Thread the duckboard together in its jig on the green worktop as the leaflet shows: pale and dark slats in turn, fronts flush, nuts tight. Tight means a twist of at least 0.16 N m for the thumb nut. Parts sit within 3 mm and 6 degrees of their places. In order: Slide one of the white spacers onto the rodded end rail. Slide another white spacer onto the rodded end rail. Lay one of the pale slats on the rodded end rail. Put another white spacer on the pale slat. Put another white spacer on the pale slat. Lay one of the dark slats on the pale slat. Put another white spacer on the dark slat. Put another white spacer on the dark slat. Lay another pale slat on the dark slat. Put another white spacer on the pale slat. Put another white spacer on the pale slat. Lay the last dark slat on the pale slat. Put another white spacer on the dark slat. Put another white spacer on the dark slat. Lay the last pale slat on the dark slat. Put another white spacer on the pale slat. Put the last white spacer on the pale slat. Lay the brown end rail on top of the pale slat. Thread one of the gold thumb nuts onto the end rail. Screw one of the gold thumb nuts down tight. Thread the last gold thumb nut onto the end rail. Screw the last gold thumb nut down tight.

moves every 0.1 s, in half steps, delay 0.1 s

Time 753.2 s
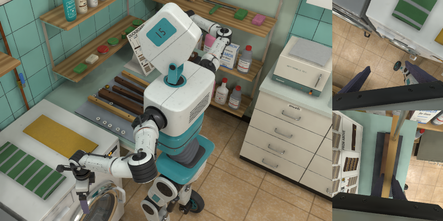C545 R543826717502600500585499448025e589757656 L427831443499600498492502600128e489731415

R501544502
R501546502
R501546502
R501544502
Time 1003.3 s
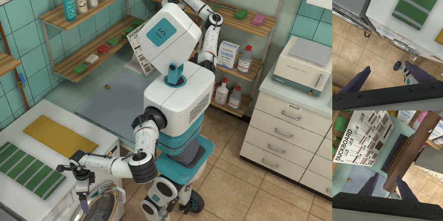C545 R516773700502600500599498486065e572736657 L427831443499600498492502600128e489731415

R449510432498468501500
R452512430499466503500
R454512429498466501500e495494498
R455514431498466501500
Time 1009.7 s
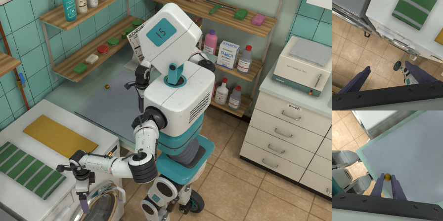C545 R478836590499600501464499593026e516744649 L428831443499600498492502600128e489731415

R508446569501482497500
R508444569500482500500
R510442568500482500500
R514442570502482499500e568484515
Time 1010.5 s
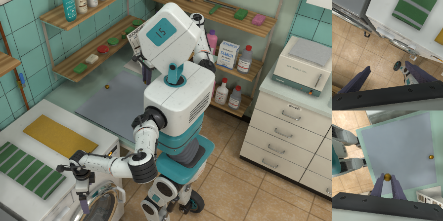C545 R484811620499600501441499580026e548738659 L427831443499600498492502600128e489731415

R522446568502484499500
R523446567502484499500
R524446564499484498500e541496496
R522446565500484500500
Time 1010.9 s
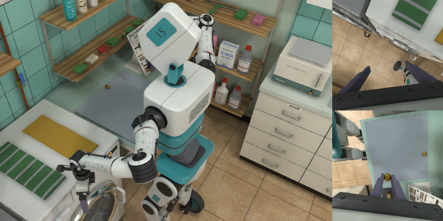C545 R489801633499600501432499574026e560739660 L428831443499600498492502600128e489731415

R522446565502484499500
R525446566502484499500
R526446568502484499500
R524450569502484499500
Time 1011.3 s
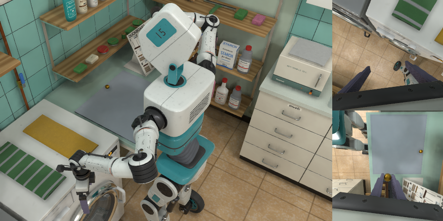C545 R495787650499600500423499563026e568739659 L428831443499600498492502600128e489731415

R524452569502484499500
R528454567502484499500
R532460562502482499500e513492495
R546472559502480499500
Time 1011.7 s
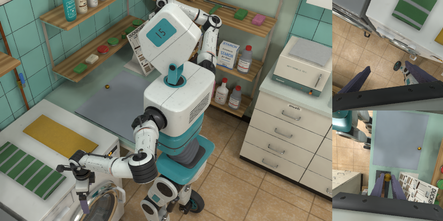C545 R501778663499600500416499554026e570739658 L427831443499600498492502600128e489731415

R560482558502476499500
R568490556502474499500e542508493
R569496555502474499500e546498488
R569498553502476499500e544496485
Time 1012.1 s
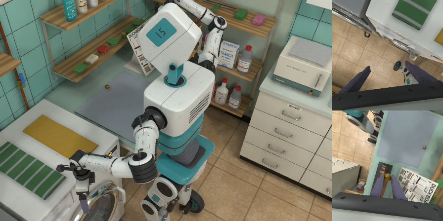C545 R513773676499600500408499539026e577740657 L428831443499600498492502600128e489731415

R567500550502476499500e538498486
R554506539502480499500
R535514526501488497500
R517516514499494498500
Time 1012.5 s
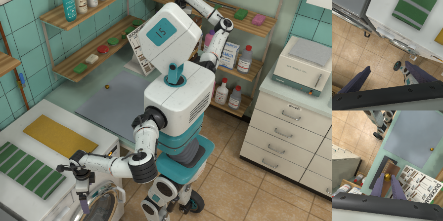C545 R529774687498600500402498521026e586741654 L428831443499600498492502600128e489731415

R503514505
hold
hold
hold
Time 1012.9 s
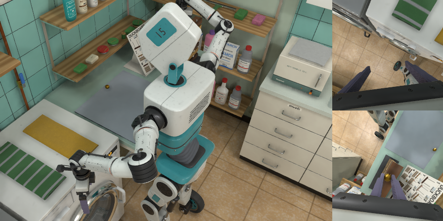C545 R530777688499600500402499520026e587743654 L428831443499600498492502600128e489731415

hold
hold
R501498497
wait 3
R497504504
R495508507502498499500
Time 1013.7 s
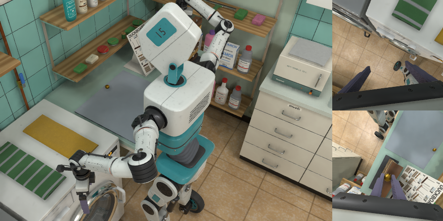C545 R530776688499600500402499520026e587743654 L428831443499600498492502600128e489731415

R497510506
R499506503500500500500
R500504500
hold
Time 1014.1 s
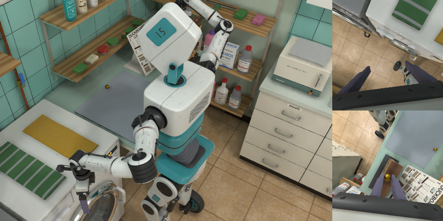C545 R529778689499600501402499519026e587743655 L427831443499600498492502600128e489731415

hold
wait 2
R498500501
hold
R500502500
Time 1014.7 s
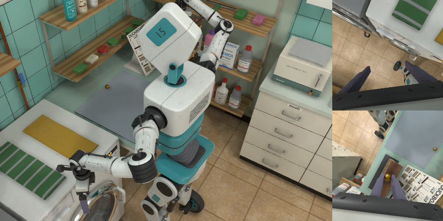C545 R529778689499600500402499519026e587743655 L428831443499600498492502600128e489731415

R500502500
R500502500
hold
R500502500
hold
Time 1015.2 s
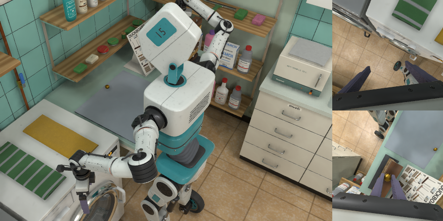C545 R529779689499600500402499519026e587744655 L428831443499600498492502600128e489731415

R500502500
R500502500
R500504500
hold
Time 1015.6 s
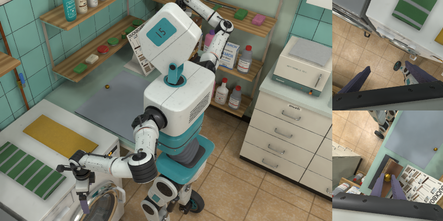C545 R529779689499600500402499519026e587744655 L428831443499600498492502600128e489731415

R499502503
hold
R498502501
hold
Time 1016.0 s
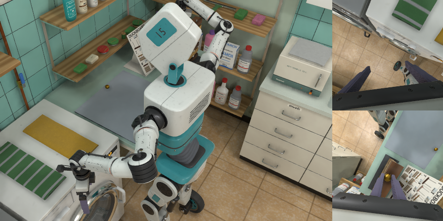C545 R529780689499600500402499519026e587744655 L428831443499600498492502600128e489731415

R500500500500500500500
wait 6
R499500503
R499502503
R501504502
R501506502
